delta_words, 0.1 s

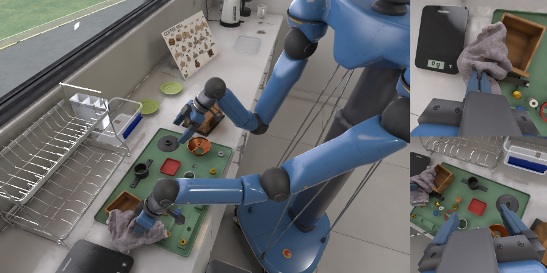R -93 690 704, -59 79 -15, -24 0 97, 94. L -205 807 367, -46 89 -6, 31 22 93, 8. Base. Camera 1737, 1 71 70, 100 -1 0

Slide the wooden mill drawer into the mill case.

R right 0 L left 7 up 1 away 23 cw 1 open 1 B503501514
